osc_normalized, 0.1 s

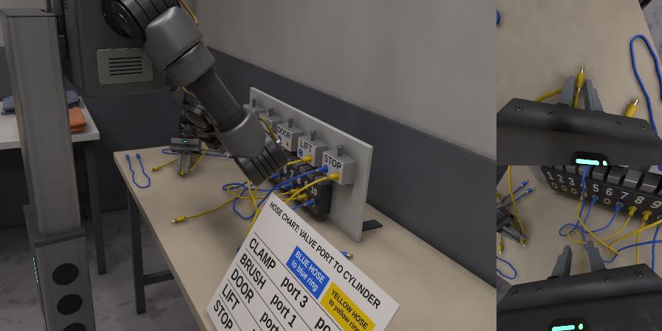R 399 21 196, 56 32 -76, 50 -87 0, 30. L 379 330 19, -32 -44 -84, -80 59 0, 19. Base. Camera -240 -1161 687, 48 80 -37, 86 -51 3

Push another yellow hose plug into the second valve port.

[0.000, 0.000, 0.000, 0.000, 0.000, 0.000, 0.46, 0.005, -0.006, -0.004, 0.003, -0.004, 0.000, 0.45, 0.000, 0.000, 0.000]
